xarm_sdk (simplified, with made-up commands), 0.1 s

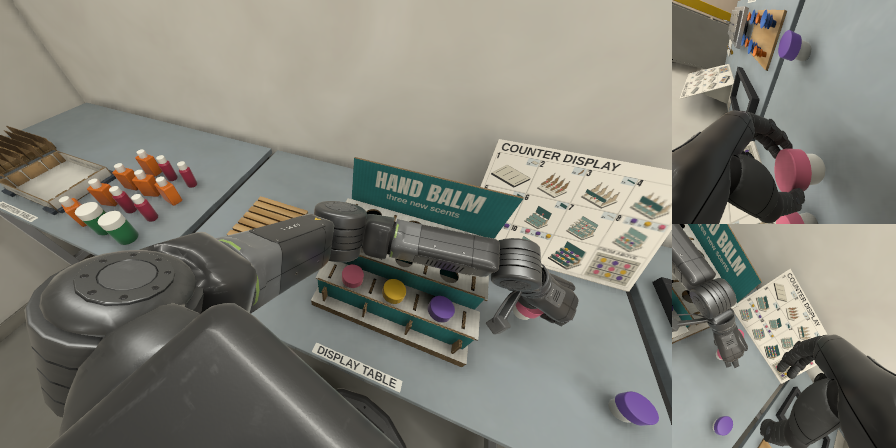R 359 -251 1258, 13 -18 -98, 83 55 1, 57, tips 15 11 124, 24 82 125, 7 83 125, -10 40 66, -21 39 60. L 507 -146 927, 48 3 -88, -7 100 0, 43, tips 15 -18 124, 24 -76 125, 6 -76 125, -10 -40 60, -21 -40 54. Base. Head 38 49. Camera 54 45 1474, 52 40 -75, 61 -79 0
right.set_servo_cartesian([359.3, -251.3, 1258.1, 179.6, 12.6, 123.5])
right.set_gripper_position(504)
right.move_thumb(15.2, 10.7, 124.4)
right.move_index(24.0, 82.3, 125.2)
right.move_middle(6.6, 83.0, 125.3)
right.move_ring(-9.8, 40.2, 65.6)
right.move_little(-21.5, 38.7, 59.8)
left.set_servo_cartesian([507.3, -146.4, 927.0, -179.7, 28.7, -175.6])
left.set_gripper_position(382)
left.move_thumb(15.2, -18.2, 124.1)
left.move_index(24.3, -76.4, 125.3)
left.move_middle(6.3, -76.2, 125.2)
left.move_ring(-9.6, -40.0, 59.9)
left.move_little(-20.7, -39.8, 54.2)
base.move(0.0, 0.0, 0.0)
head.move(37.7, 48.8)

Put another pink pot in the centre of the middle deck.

right.set_servo_cartesian([359.2, -251.3, 1258.1, 179.6, 12.7, 123.5])
right.move_thumb(15.1, 10.6, 124.4)
right.move_index(23.9, 82.2, 125.2)
right.move_middle(6.6, 83.2, 125.3)
right.move_little(-21.3, 38.7, 59.9)
left.set_servo_cartesian([506.8, -147.2, 943.8, -179.7, 28.6, -175.6])
left.set_gripper_position(252)
left.move_thumb(16.0, -30.1, 122.2)
left.move_index(23.5, -68.6, 124.3)
left.move_middle(6.2, -70.3, 124.0)
left.move_ring(-9.6, -41.0, 56.9)
left.move_little(-20.7, -39.8, 52.2)
base.move(-0.2, 0.1, 0.0)
